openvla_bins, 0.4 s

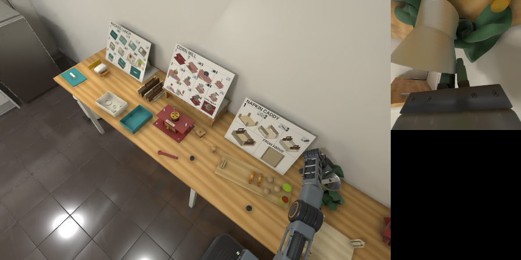R 720 227 1078, 70 51 50, -11 -61 78, 9. Base. Camera 1121, 5 -52 -85

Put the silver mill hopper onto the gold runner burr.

105 107 129 128 128 128 0 128 128 128
